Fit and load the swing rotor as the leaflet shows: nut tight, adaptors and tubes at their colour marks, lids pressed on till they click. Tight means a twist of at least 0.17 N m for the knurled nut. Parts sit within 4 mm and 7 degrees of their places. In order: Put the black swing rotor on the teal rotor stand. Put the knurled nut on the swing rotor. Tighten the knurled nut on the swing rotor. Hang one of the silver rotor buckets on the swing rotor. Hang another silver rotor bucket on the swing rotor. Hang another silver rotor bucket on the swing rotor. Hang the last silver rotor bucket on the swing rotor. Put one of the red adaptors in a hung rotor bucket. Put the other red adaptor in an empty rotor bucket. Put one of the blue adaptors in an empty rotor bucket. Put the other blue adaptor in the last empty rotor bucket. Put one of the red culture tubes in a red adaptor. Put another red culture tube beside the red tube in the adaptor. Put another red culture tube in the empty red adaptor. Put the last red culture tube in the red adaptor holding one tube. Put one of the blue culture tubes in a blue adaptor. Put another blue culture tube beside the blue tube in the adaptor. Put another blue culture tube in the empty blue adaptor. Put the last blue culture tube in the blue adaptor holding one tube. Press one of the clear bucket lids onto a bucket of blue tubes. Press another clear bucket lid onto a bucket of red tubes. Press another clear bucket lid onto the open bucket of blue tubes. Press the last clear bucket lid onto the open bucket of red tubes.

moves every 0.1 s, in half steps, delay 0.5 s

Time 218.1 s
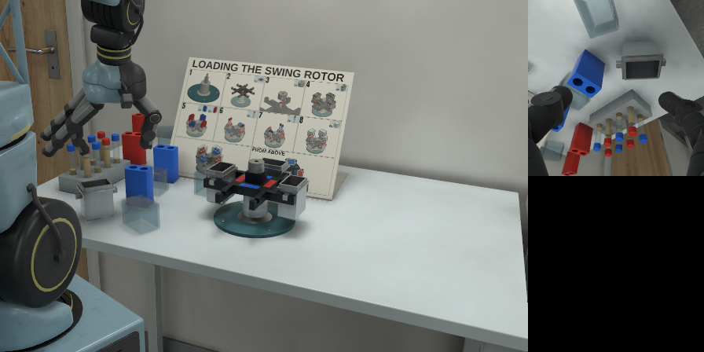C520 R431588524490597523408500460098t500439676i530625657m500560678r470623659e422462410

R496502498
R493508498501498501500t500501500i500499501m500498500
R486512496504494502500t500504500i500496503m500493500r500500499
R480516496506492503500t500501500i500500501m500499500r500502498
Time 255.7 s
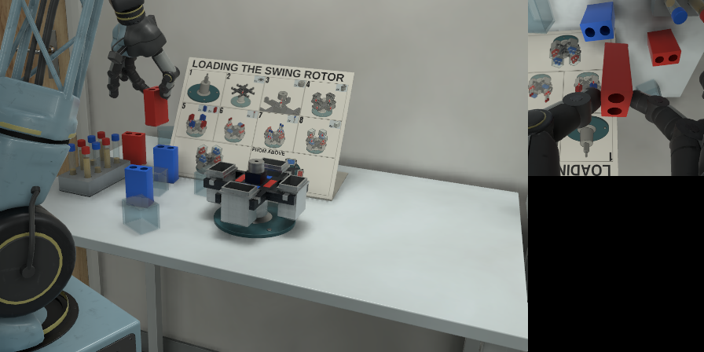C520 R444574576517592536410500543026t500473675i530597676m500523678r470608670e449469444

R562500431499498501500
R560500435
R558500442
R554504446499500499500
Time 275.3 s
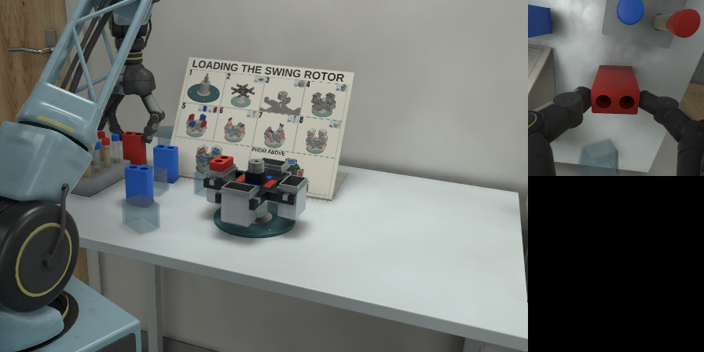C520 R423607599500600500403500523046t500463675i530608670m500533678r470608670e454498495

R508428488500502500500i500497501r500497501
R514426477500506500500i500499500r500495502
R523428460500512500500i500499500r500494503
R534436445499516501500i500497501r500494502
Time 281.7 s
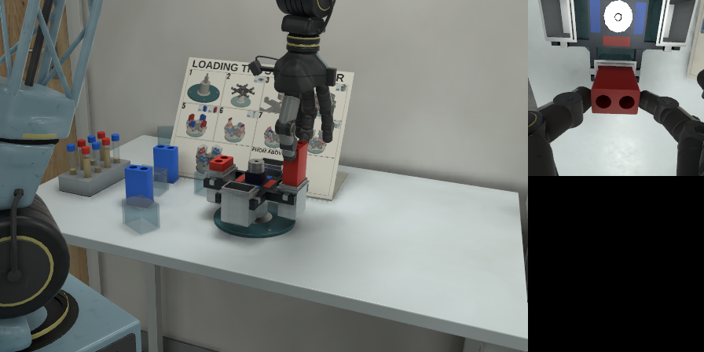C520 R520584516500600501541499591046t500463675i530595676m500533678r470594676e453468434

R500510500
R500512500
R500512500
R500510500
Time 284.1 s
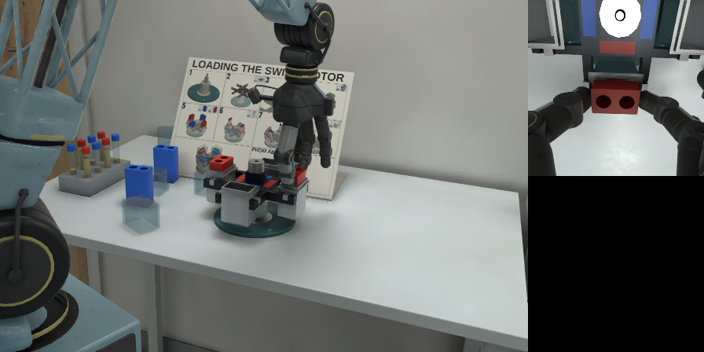C520 R520598516500600501541499591046t500463675i530595676m500533678r470594676e458470437

hold
hold
hold
hold
Rt500505499m500493498
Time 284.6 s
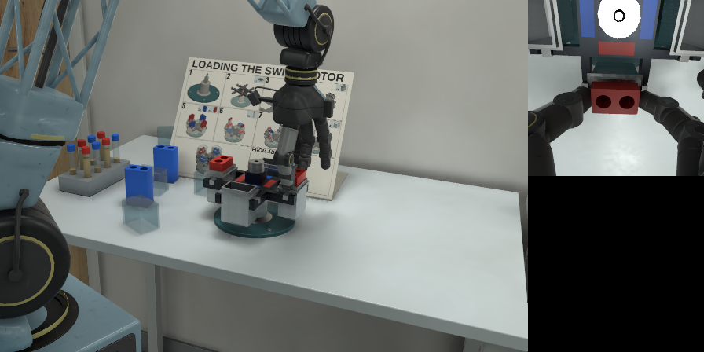C520 R520598516500600501541499591047t500463675i530595676m500534678r470594676e459470437

Rt500501500m500499500
Rt500499500m500501500
hold
Rt500499500m500501500
Rt500499500
Rt500495500i500504498m500505500r500504498
Rt500491500i500515492m500509500r500516492
Rt500492500i500520489m500507500r500520489
Rt500496500i500520488r500517490
Ri500515489r500516489
Ri500510492
Rr500508493
Ri500505496r500503497
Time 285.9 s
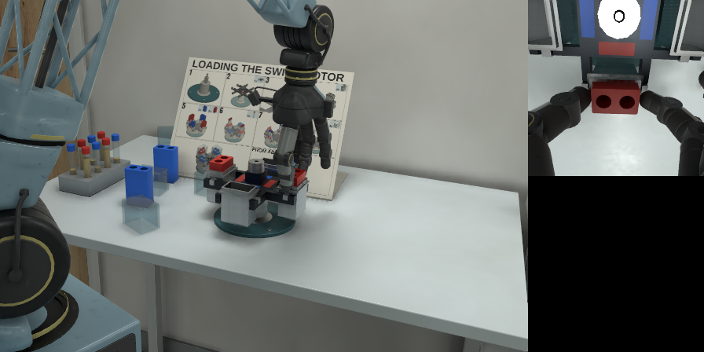C520 R520598516500600501541499591060t500457675i530603672m500540678r470603672e459470437

Ri500503497r500502498
Ri500502498
Ri500503497
hold
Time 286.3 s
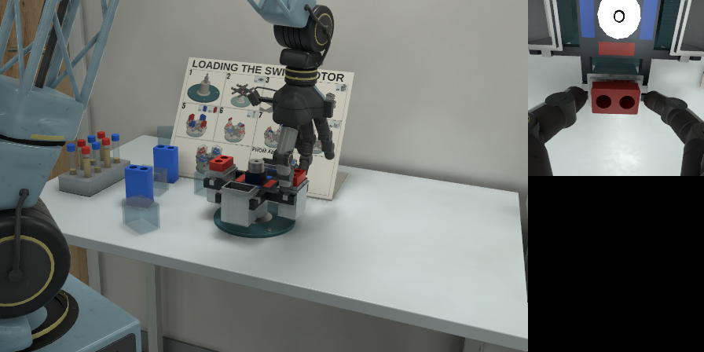C520 R520598516500600501541499591064t500455675i530620661m500542678r470622659e459470437

hold
R500492500
R500484500
R501472499
R500462500
R496446501500502500500
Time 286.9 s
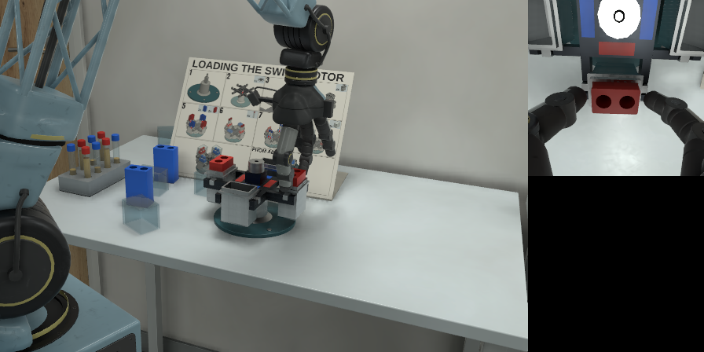C520 R520598516500600501541499591064t500455675i530622659m500542678r470625657e459470437

R490438504500506500500
R470446514499514501500
R449460527499524501500
R436476536499532501500
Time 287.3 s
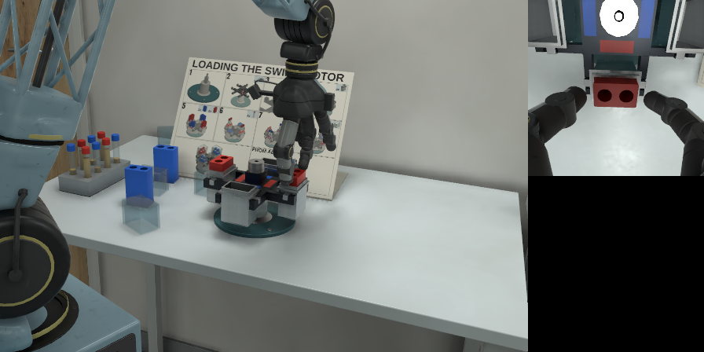C520 R520593516500600501541499591064t500455675i530622659m500542678r470624657e456469436

R434486538500534500500
R434494538500532500500
R433498536500532500500
R436498539500534500500
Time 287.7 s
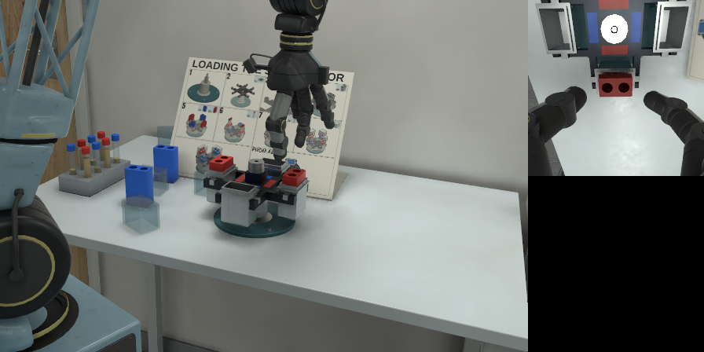C520 R514581519500600501550500586064t500455675i530622659m500542678r470624657e450467434

R437498543500534500500
R440500546499532501500
R440504546500532503500
R444506551501532501500
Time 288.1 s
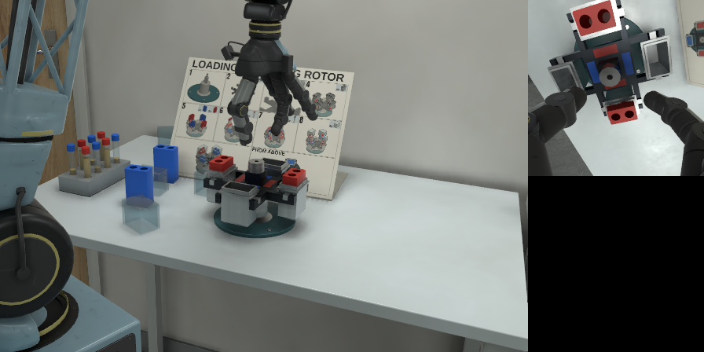C520 R499579527500600500570500571064t500455675i530622659m500542678r470624657e445466435

R446506554500532500500
R448508555500532500500
R448510553501534501500
R446508554503534500500
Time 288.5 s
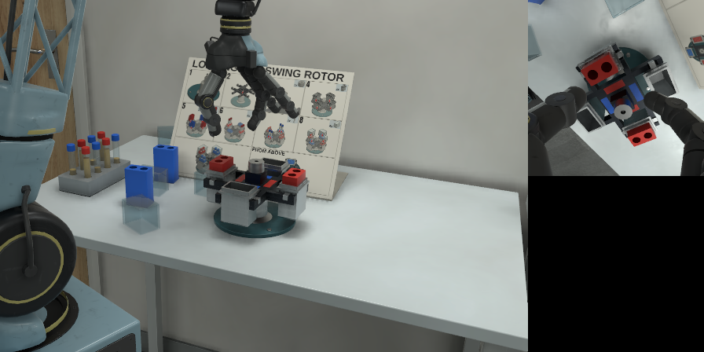C520 R486580537500600499586500551064t500455675i530622659m500542678r470624657e444467439

R446508554500532500500
R446508554500532500500
R449510551501532501500
R448516550503532500500
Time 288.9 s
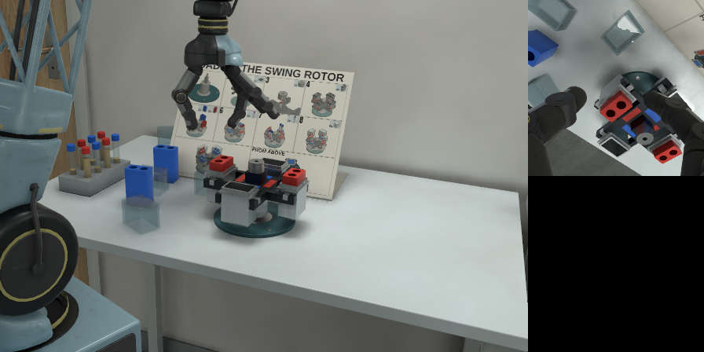C520 R474581549500600499596500528064t500455675i530622659m500542678r470624657e445469446

R448524547501530499500
R452530543500526500500
R460536536501522501500
R469538531503518500500e505516533
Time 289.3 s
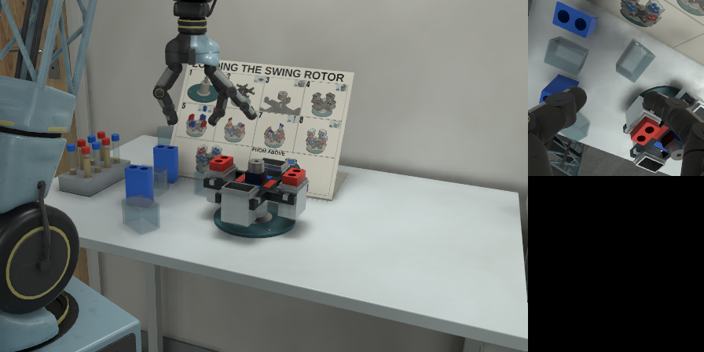C520 R463583560500600499600500503064t500455675i530622659m500542678r470624657e444472455

R473536524503514500500e504514529
R479530519501510501500
R481524515500508500500
R490516509501506499500
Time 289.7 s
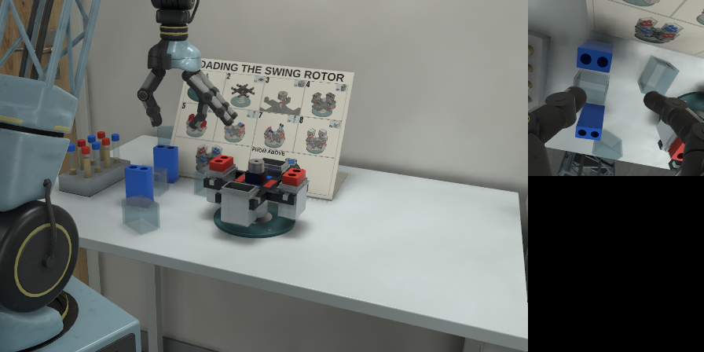C520 R453589570500600499598500483064t500455675i530622659m500542678r470624657e443475464

R494512505
R499504501500502500500
hold
R500500500
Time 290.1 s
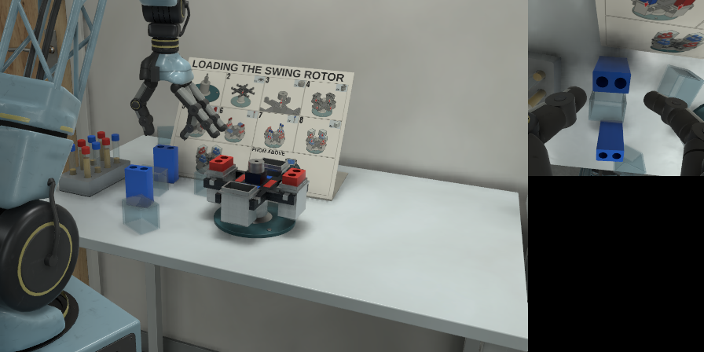C520 R448596574500600500597500474064t500455675i530622659m500542678r470624657e444478470

hold
hold
R500502500
R501506499
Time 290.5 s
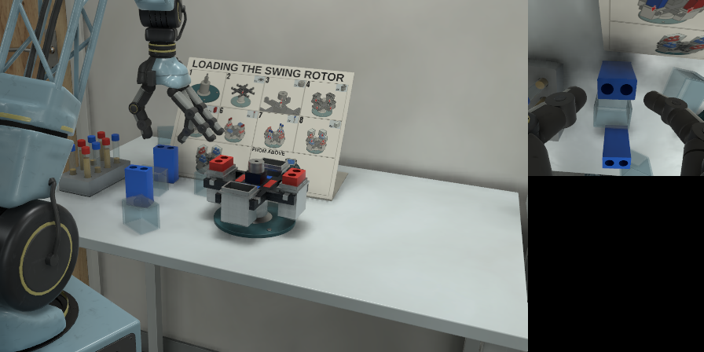C520 R447598575500600500596500472064t500455675i530622659m500542678r470624657e443479471

R501508499
R501510499
R500510500
R500510500
R500510500
R501510499
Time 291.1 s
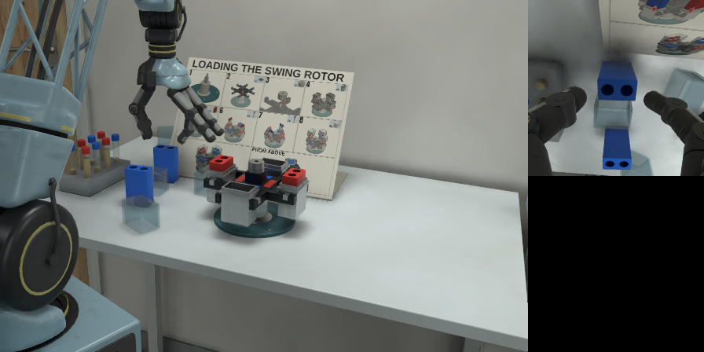C520 R447599575500600500596500472064t500455675i530622659m500542678r470624657e443479471

R501510499
R501510499
R499512499
R499512499
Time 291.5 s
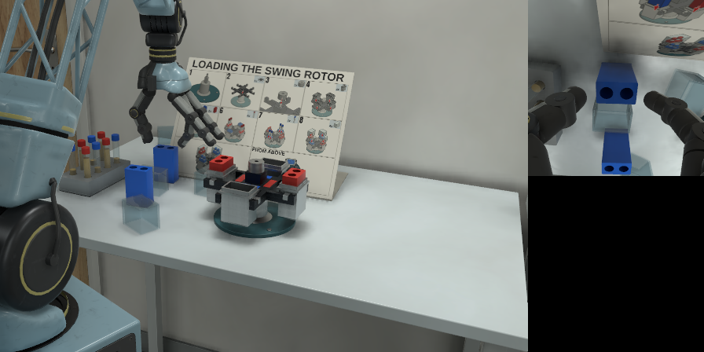C520 R447601575500600500596500472064t500455675i530622659m500542678r470624657e444479472

R501512499
R501512499
R501510499
R500506500
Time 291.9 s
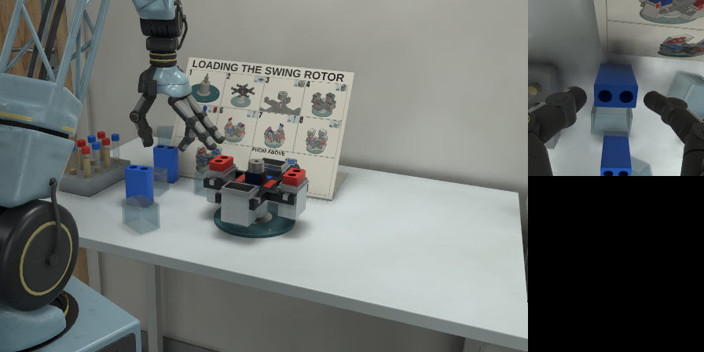C520 R447603575500600500596500472064t500455675i530622659m500542678r470624657e444480473

hold
hold
hold
Rt500503500i500503497m500497500
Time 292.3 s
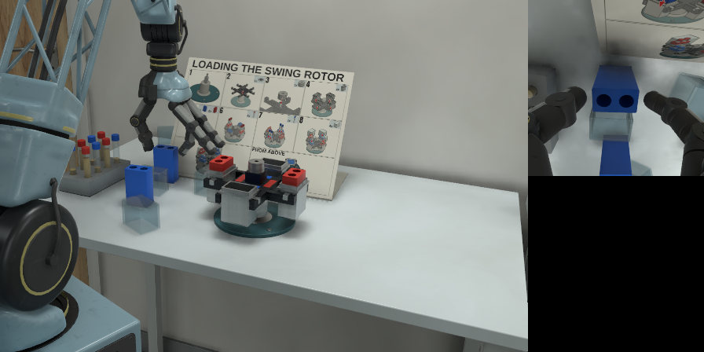C520 R447606575500600500596500472064t500455675i530622659m500542678r470624657e444480474

Rt500506500m500494500
Rt500510500m500490500
Rt500501500i500503497m500499500
Rt500504500i500501499m500494499r500497502
Rt500501500i500503497m500499500r500501500
Rt500504500m500496500
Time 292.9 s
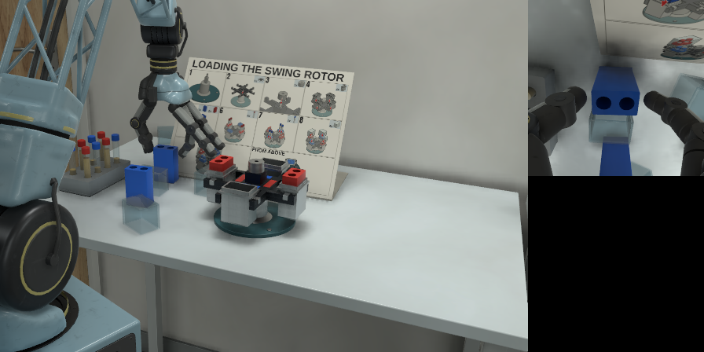C520 R447607575500600500596500472062t500456675i530622659m500541678r470624657e444480474

Rt500504500m500501500
Rt500501500m500499500r500501500
Rt500503500i500502498m500494499r500497503
Rt500505499i500498502m500488498r500493506
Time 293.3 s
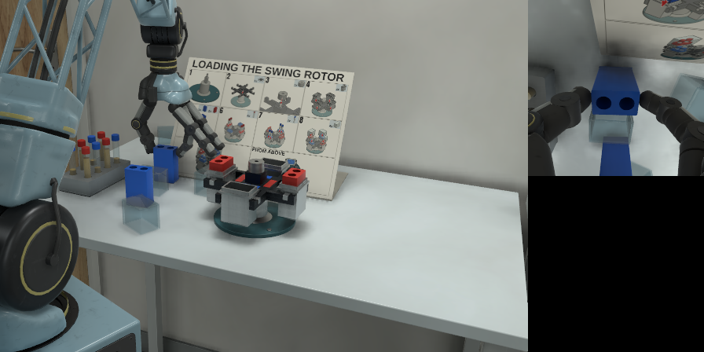C520 R447606575500600500596500472050t500461676i530621661m500534678r470623658e444480474

Rt500506498i500494505m500487497r500493506
Rt500508498i500493506m500488497r500492506
Ri500492506r500492506
Ri500494505r500492506
R500498500i500495503r500492505
R500492500r500492505
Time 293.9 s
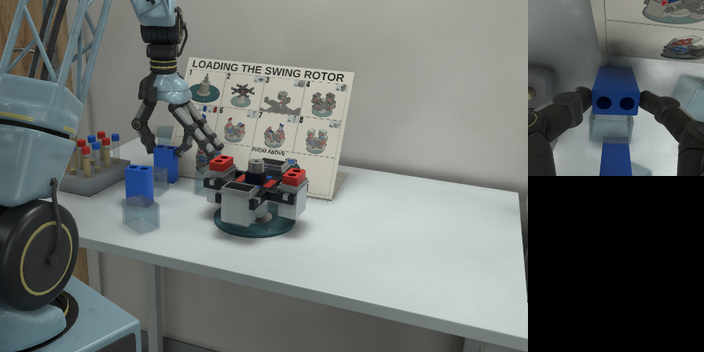C520 R448606575500600500596500472047t500463676i530619662m500533678r470621660e444480474

R499482499r500492505
R499472499r500492505
R500462500i500505497r500492505
R501454501
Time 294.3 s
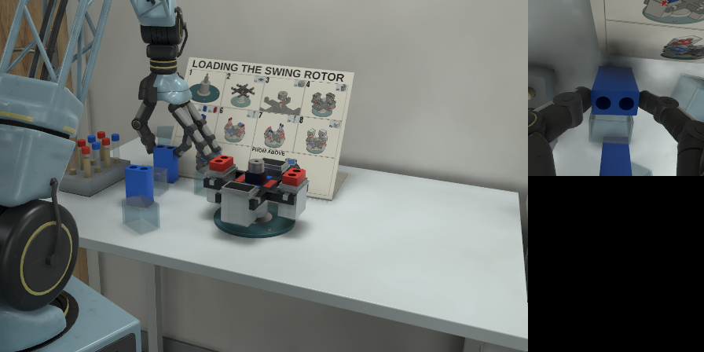C520 R447607575500600500596500472046t500463675i530611668m500532678r470612667e444480474

R504442499
R512432495
R522430486r500500499
R538432476500502500500
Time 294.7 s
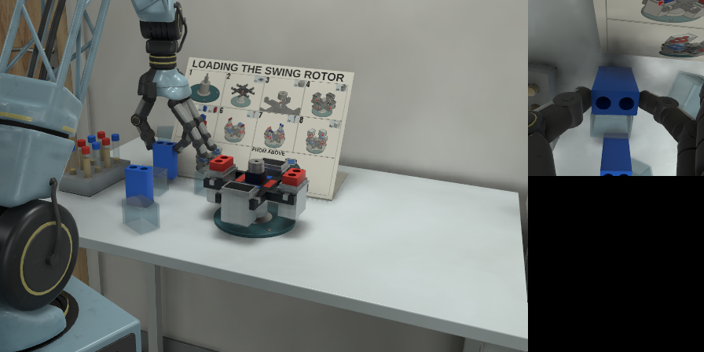C520 R447602575500600500596500472046t500463675i530602674m500532678r470602673e443479472

R550438469
R559444463499504501500r500497501
R563450462499504501500
R566458462500504500500
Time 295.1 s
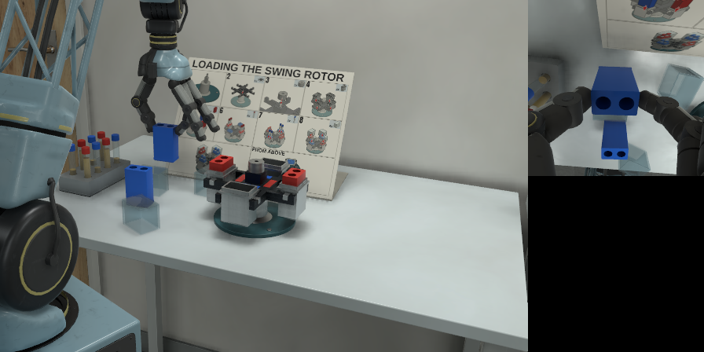C520 R449589574500600500596500472046t500463675i530608671m500532678r470598676e442476466

R568466462500504500500
R574476460497506500500
R577486460499506499500
R577494463500506500500
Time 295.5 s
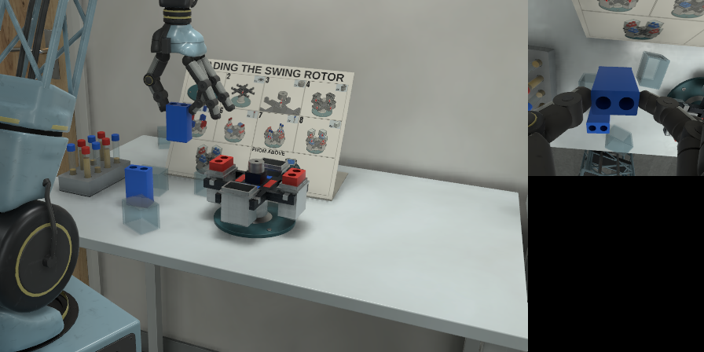C520 R460576567500600500595500470046t500463675i530608670m500532678r470597675e443472457

R574496463500508500500
R575498464499508499500
R573500464499506499500
R567504467500504500500
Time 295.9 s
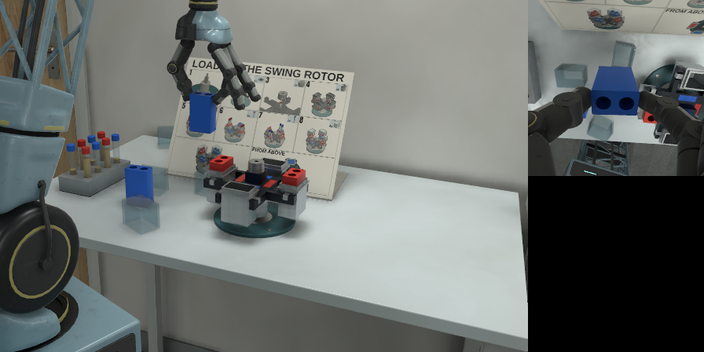C520 R475570559500600500594500466046t500463675i530608670m500532678r470595676e444470451

R560510471500504500500e522502491
R552518474499504499500
R545524481
R532528487
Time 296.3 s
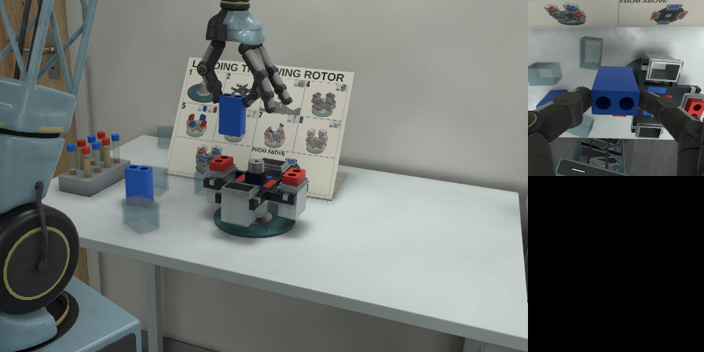C520 R491569551500600500592500462046t500463675i530608670m500532678r470595676e447470448

R523528490
R518524490
R513518491
R509512495
